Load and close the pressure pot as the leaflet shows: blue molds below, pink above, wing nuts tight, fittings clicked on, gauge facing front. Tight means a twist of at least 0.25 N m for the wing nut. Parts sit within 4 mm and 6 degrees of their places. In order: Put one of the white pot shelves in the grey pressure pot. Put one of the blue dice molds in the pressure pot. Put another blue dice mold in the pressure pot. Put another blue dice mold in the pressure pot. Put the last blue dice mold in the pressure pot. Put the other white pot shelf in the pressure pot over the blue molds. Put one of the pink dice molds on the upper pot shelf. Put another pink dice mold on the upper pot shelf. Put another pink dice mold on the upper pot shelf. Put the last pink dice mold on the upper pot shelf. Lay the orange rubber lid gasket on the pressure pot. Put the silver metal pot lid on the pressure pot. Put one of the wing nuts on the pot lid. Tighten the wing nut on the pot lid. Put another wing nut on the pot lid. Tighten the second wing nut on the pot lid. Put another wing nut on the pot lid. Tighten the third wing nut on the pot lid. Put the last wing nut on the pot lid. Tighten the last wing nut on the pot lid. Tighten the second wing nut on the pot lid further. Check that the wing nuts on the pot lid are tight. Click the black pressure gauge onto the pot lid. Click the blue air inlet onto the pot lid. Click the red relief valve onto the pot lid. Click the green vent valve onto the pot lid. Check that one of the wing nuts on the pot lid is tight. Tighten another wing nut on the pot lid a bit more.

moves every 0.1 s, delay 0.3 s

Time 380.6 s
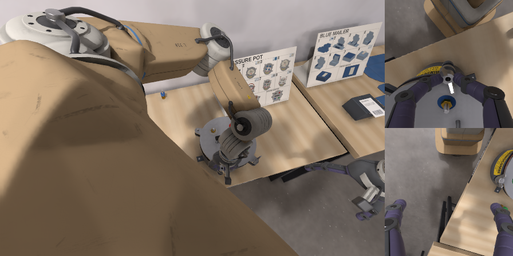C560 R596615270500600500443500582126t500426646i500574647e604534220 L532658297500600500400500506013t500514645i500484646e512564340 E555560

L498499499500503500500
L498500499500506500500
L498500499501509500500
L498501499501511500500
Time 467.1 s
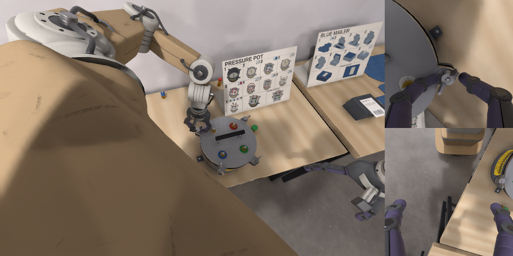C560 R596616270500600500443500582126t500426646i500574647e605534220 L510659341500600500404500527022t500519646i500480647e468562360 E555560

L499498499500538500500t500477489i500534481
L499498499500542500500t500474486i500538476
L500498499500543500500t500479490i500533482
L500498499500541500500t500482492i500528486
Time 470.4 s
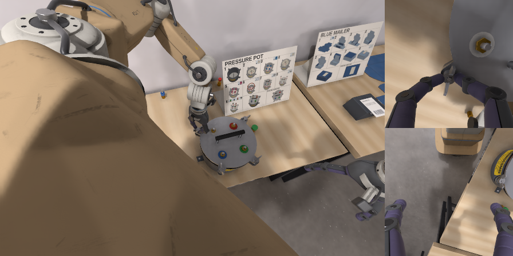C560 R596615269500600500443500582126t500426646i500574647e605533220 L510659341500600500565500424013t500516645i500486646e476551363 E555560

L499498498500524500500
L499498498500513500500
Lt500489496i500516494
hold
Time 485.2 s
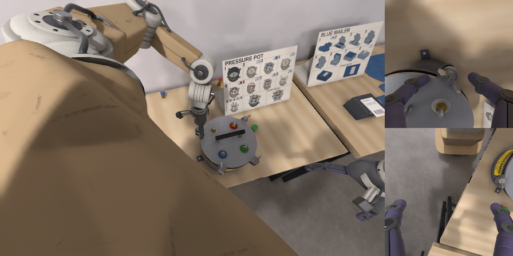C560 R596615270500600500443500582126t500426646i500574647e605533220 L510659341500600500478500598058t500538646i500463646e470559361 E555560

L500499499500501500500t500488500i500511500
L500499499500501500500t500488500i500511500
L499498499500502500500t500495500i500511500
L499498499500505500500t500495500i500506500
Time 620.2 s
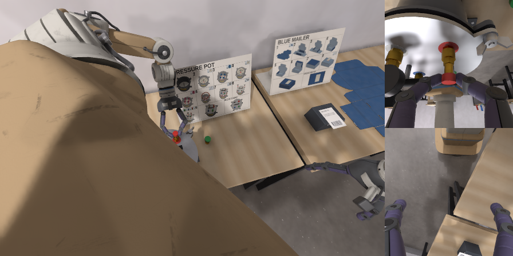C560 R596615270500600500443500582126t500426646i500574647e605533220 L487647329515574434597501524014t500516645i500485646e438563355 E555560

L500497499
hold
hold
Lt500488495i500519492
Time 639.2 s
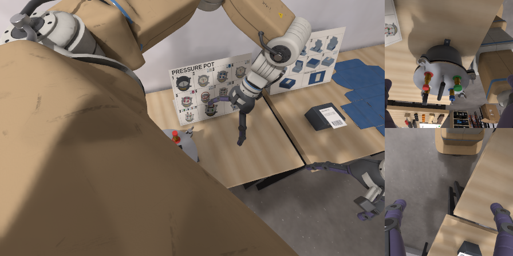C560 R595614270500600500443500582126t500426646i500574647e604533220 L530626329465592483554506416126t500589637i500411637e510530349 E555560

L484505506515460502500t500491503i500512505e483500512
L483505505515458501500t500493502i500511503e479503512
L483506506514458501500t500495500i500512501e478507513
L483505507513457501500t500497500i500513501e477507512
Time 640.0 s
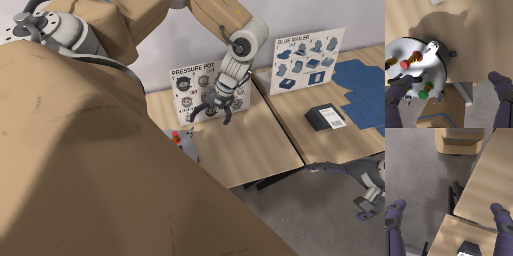C560 R596614270500600500443500582126t500426646i500574647e605532220 L518631334478597488596524514114t500569646i500438647e494534359 E555560

L483505505509456499500t500493500i500512500
L483506506508456499500t500493500i500512500e475505505
L484509505507459499500t500492500i500512500e479505503
L485514502506463499500t500492500i500512500e480512502
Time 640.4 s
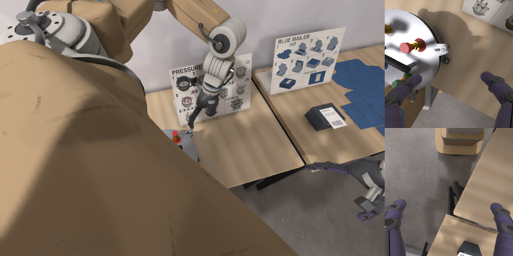C560 R596614270500600500443500582126t500426646i500574647e605533220 L512634338486599491566517573088t500557646i500452647e483537363 E555560

L489518499504472500500t500491500i500512500
L492519497502480500500t500491500i500505500
L494519496502486500500t500491500i500505500
L495518495501489500500t500489500i500504500
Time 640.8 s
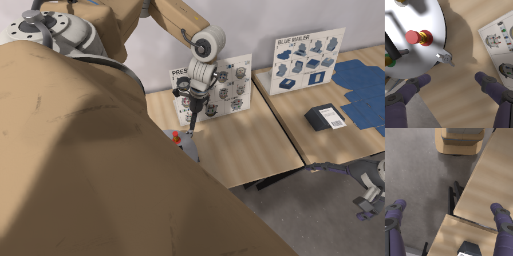C560 R596614270500600500443500582126t500426646i500574647e605533220 L505641340492599494510507599062t500546646i500468647e472543365 E555560

L496515495501492500500t500488500
L497511496501494500500t500497499i500506499
L498505497501496500500t500488497i500520494
Lt500495499i500505499
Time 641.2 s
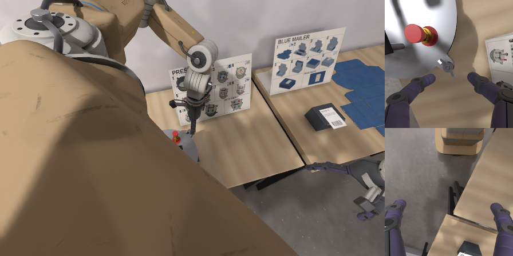C560 R596614270500600500443500582126t500426646i500574647e605533220 L503650339492600494492505600043t500533646i500473647e471548364 E555560

L499499498t500487497i500513496
Lt500502502i500489503
Lt500498501i500498502
L500498499t500499502
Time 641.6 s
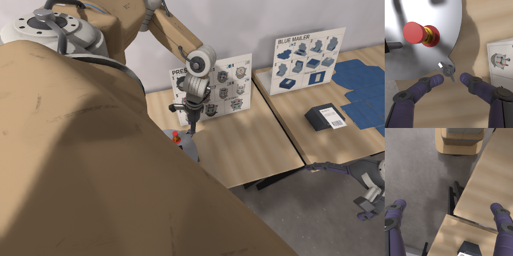C560 R596614270500600500443500582126t500426646i500574647e605533220 L502651339492600495489505599024t500525645i500484644e471549364 E555560

hold
Lt500500501i500500501
Lt500495499i500508498
Lt500499500i500501500
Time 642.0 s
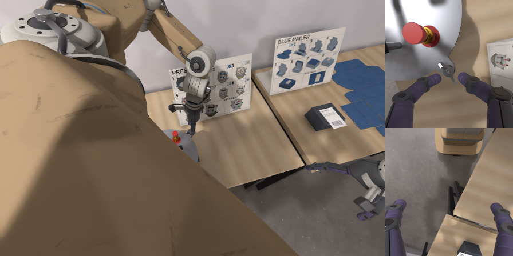C560 R596614270500600500443500582126t500426646i500574647e605533220 L502651339492600494489505599024t500521646i500481646e471549364 E555560

Lt500498500i500499500
hold
hold
L499501498500501500500
L498504498
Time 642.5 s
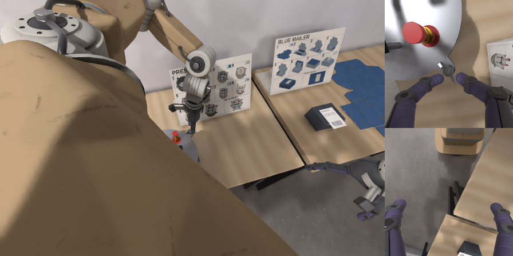C560 R596614270500600500443500582126t500426646i500574647e605533220 L502651339492600494489505599018t500519646i500484646e471549364 E555560

L498506498500502500500
L498507498500504500500
L499506498499508499500
L499504497499512499500
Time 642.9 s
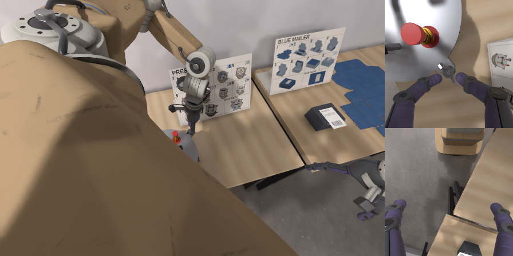C560 R596614270500600500443500582126t500426646i500574647e605533220 L502653339492600494490505599020t500519646i500482646e471550364 E555560

L499502498499517499500
L500500499498521499500
L500498499498521498500
L500498498499521498500
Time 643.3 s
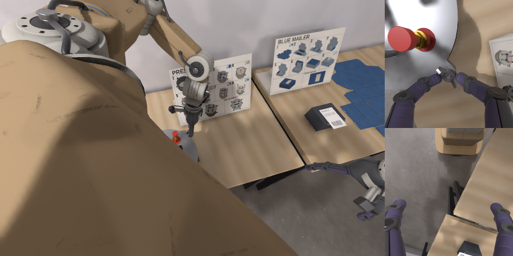C560 R596614270500600500443500582126t500426646i500574647e605533220 L502656338492600494501506600020t500518646i500482646e472551363 E555560

L500498498499518499500
L500498498499514499500i500501500
L500498498499508499500
L500499498500504500500t500498499
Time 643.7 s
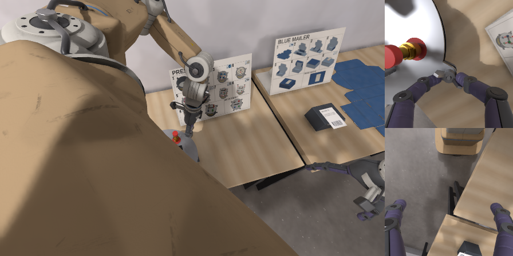C560 R596614270500600500443500582126t500426646i500574647e605533220 L502656338492600494535508593022t500519646i500481646e472551363 E555560

L500499498500502500500i500503500e505497500
Lt500497499
hold
L500498498500503500500t500496499i500504499
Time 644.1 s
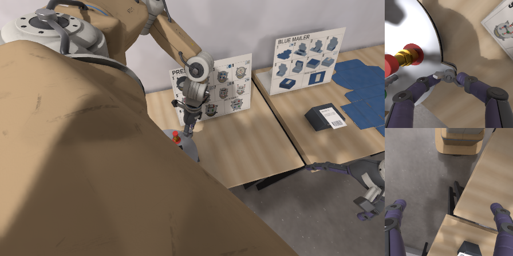C560 R596614270500600500443500582126t500426646i500574647e605533220 L502656338492599494544509590024t500520647i500480647e473551363 E555560

L500499498500507500500
L500499498500510499500
L500498498499508499500t500495498i500505499
hold
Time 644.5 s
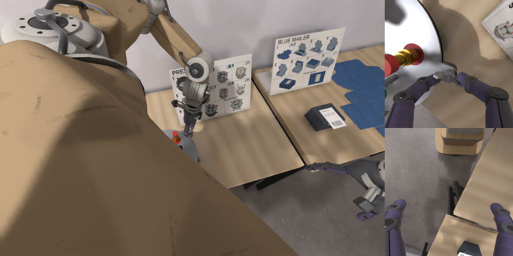C560 R596614270500600500443500582126t500426646i500574647e605533220 L502656338492599494544509589024t500521647i500480647e473550363 E555560

L500499498t500494498
Li500507498
L500498498500505500500t500493498
L500499498500509499500
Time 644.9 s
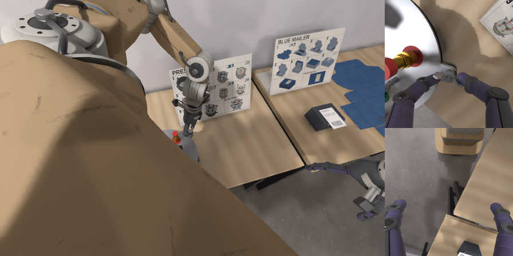C560 R596614270500600500443500582126t500426646i500574647e605533220 L502656338492599493548510587025t500521646i500480647e473550363 E555560

L500499498500512499500i500508498
L500498498500511499500t500492498
Lt500494498i500507498
Lt500492497i500511496
Lt500491497i500513496
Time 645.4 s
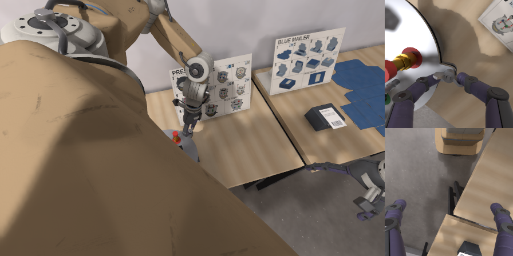C560 R596614270500600500443500582126t500426646i500574647e605533220 L502656338492599494553509584025t500521646i500479647e473550363 E555560

L500499498499505500500
L500499498499509500500i500514495
L500498498499513499500t500490496
hold
Li500515495
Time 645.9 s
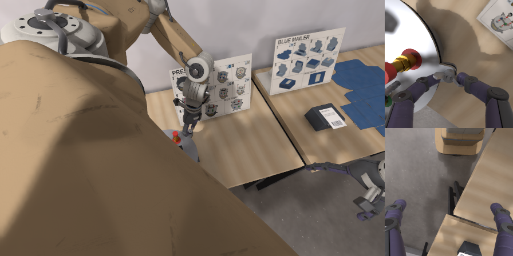C560 R596614270500600500443500582126t500426646i500574647e605533220 L502656338492599493555510583024t500520646i500480647e473550363 E555560

L499499498500506500500t500489496i500516494
Lt500488496i500518494
L500498498t500487495i500519493
L500498498499508499500i500520493
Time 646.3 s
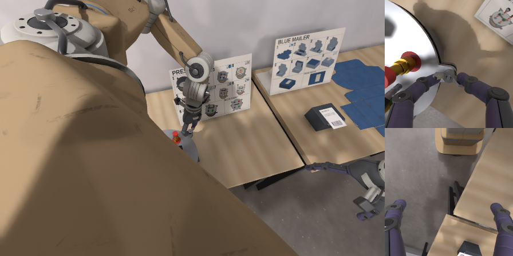C560 R596614270500600500443500582126t500426646i500574647e605533220 L502656338492599493560510579024t500520646i500480647e473550363 E555560

L500498498499511499500
L500498498499512499500
L500498498499512499500
hold
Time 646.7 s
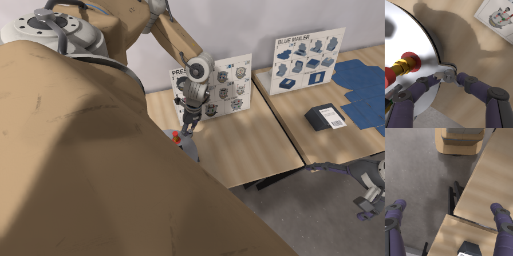C560 R596614270500600500443500582126t500426646i500574647e605533220 L502656338492599493563510577024t500520646i500480647e473550363 E555560

L500498498500507500500
hold
hold
hold
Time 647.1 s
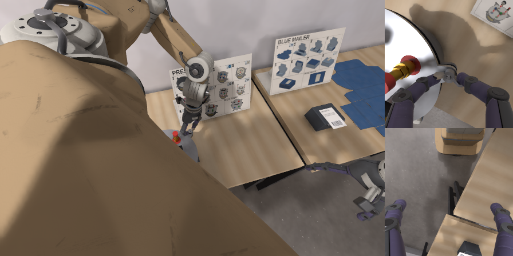C560 R596614270500600500443500582126t500426646i500574647e605533220 L502656338492599493568510573024t500520646i500480647e473550363 E555560

hold
L500497497
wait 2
L500497497499509499500
L500497497499512499500
L500498497499513499500
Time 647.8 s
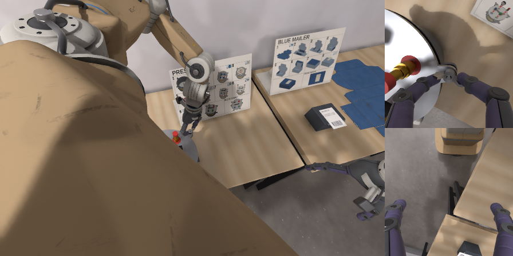C560 R596614269500600500443500582126t500426646i500574647e605533219 L502656338492599494568510572024t500521646i500480647e474550363 E555560

L500498497499512499500i500518493
L500498497499510499500
hold
hold
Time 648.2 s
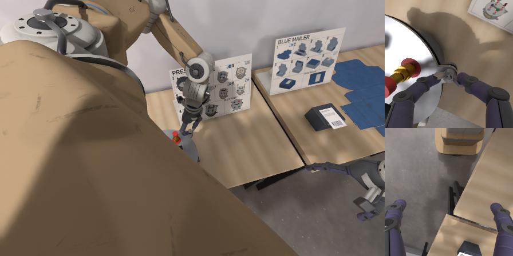C560 R596614269500600500443500582126t500426646i500574647e605533219 L502656338492599494574510566024t500521646i500480647e474550363 E555560

L500498497499509500500
L500498497499512499500t500486495i500519493
L500498497499513499500
L500498497499513499500
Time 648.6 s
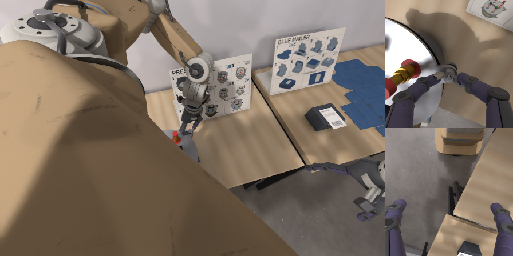C560 R596614269500600500443500582126t500426646i500574647e605533219 L502656338492599494576510565024t500521646i500480647e474550363 E555560

hold
hold
L500498497499509500500
L500498497499511499500
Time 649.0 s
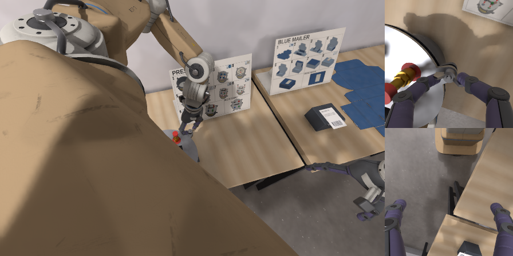C560 R596614269500600500443500582126t500426646i500574647e605533219 L502656338492599494581510558024t500521646i500480647e474550363 E555560

L500498497499511499500
L500498497499511499500
Lt500485495i500521492
hold
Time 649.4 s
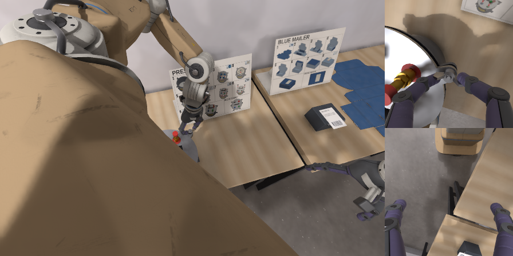C560 R596614269500600500443500582126t500426646i500574647e605533219 L502656338492599494582510556025t500521646i500479647e474550363 E555560

Li500522492
L500498497499511500500
hold
hold
L500498497500505499500
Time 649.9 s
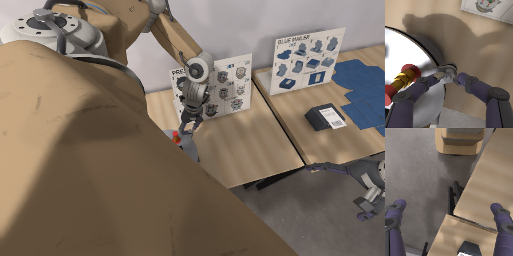C560 R596614269500600500443500582126t500426646i500574647e605533219 L502656338492599493582510556025t500521646i500479647e474550363 E555560

L500498497500499500500i500521492
L500498497500492501500
L500497497501486501500t500487495i500518493
L501495498502481501500t500489496i500515494e502498500
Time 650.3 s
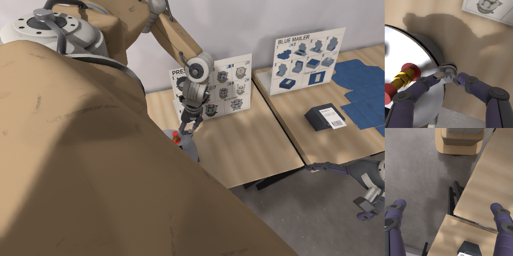C560 R596614269500600500443500582126t500426646i500574647e605533219 L502656338492599494579510560024t500521646i500480647e474550363 E555560

L501493498502477501500t500491497i500511496e502496500
L501490499502476501500t500494498i500505498
L500489499502478502500t500498499i500500501
L500491499502481502500t500504501i500491503
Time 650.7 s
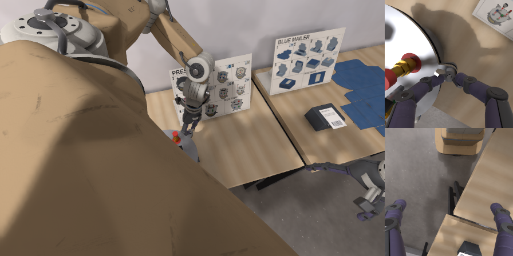C560 R596615269500600500443500582126t500426646i500574647e605533219 L502655338492599494557510581011t500516645i500489644e473550363 E555560

L500493499502485501500t500506502i500491503
L500495499501492500500t500504502
hold
hold
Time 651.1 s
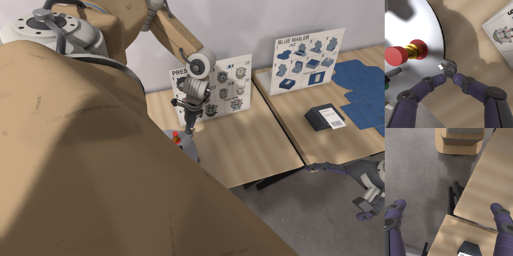C560 R596615270500600500443500582126t500426646i500574647e605533220 L502652338492600494531508595016t500517645i500485646e472549364 E555560

hold
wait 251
L500494499
L500489501
L499483502500500499500
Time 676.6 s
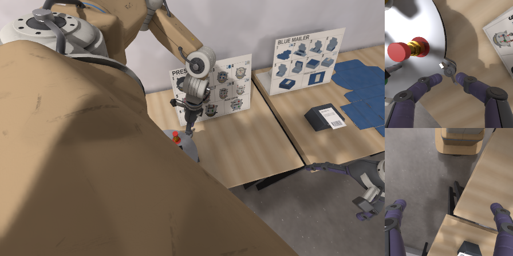C560 R596615270500600500443500582126t500426646i500574647e605533220 L502652338492600494529508595020t500519646i500482646e472549364 E555560

L498478502500499497500
L493474503501497491500
L489472503502495486500
L487475501502494484500
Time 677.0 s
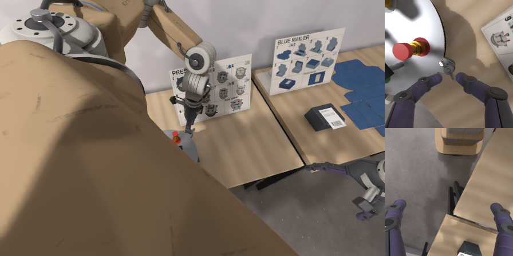C560 R596615270500600500443500582126t500426646i500574647e605533220 L502648339493600494530508595020t500519646i500482646e470546364 E555560

L489479501502495486500
L492484501501496489500
L495489500501498492500
hold
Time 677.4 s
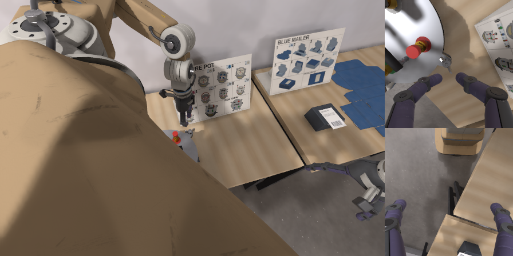C560 R596615270500600500443500582126t500426646i500574647e605533220 L498636341514599497523500597020t500519646i500482646e443541362 E555560

L499497499
hold
hold
hold
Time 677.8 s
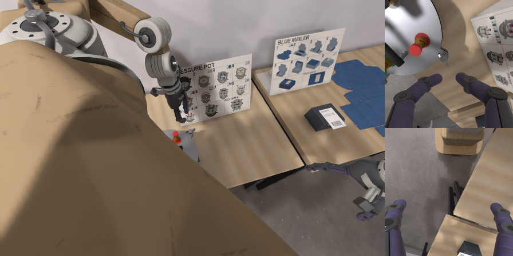C560 R596615270500600500443500582126t500426646i500574647e605533220 L497633342523597498520497598020t500519646i500482646e435540359 E555560

hold
hold
L499499498
hold
hold
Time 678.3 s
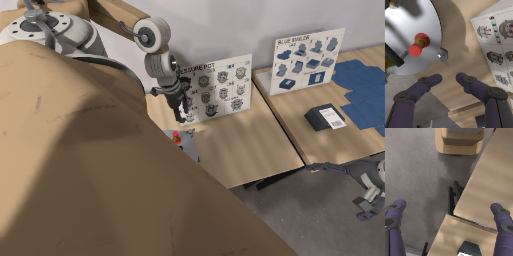C560 R596615270500600500443500582126t500426646i500574647e605533220 L497633342523597498520497598020t500519646i500482646e435540359 E555560

L500499499
hold
B497501500
B488504500
B476509500
B465513500
B455516500
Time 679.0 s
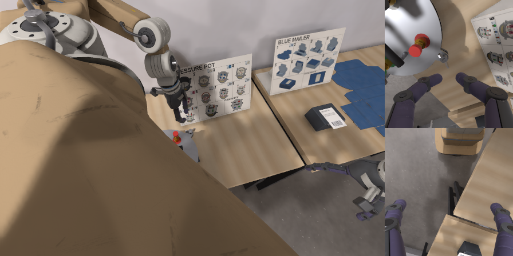C560 R595615269500600500443500582126t500426646i500574647e603533219 L496633342523597498520497598020t500519646i500482646e433540358 E555560

B447519499
B444521499
L502499499 B442521500
B442521500
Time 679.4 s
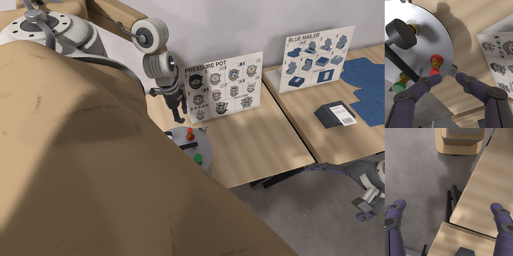C560 R595615269500600500443500582126t500426646i500574647e605533220 L496633341523597498520497598020t500519646i500482646e434540358 E555560

B449519500
B455517500
B467512500
B477508500
